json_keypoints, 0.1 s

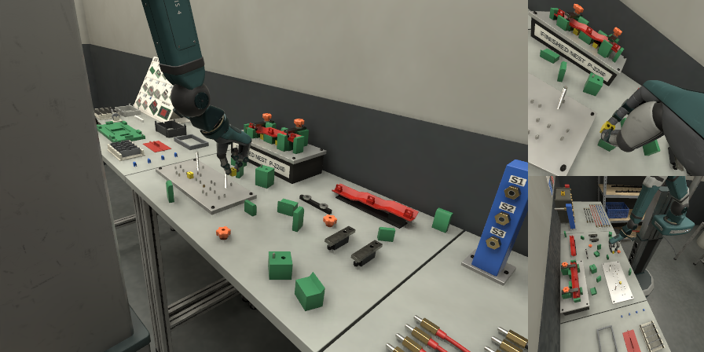R 108 -489 109, 15 -7 -99, -13 -99 5, 2, tips 16 34 124, 17 57 126, 7 45 63. Base. Camera -507 -14 445, 66 -62 -42, -68 -74 3
{"arm": {"points": [90.1, -481.3, 227.6, 109.6, -478.1, 108.7, 106.6, -500.4, 109.8], "thumb": [16.4, 33.6, 124.0], "index": [16.6, 56.7, 125.8], "middle": [6.8, 45.4, 62.6]}, "base": [0.0, 0.0, 0.000]}

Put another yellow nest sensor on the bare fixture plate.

{"arm": {"points": [93.8, -481.2, 227.4, 112.8, -479.2, 108.5, 110.2, -499.1, 109.5], "thumb": [17.8, 49.0, 118.9], "index": [18.9, 40.5, 119.6], "middle": [6.8, 45.5, 62.6]}, "base": [31.6, -0.1, -0.006]}
